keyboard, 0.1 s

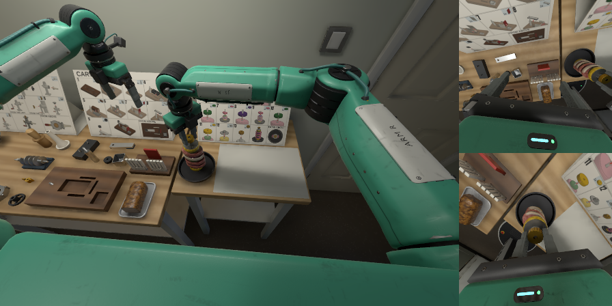R -139 432 404, 0 100 0, 64 0 77, 31. L -357 340 499, 0 100 0, 91 0 -40, 110. Base. Head 5 52. Camera 622, 0 79 62, 100 0 0

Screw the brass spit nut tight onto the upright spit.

R> e5 x4
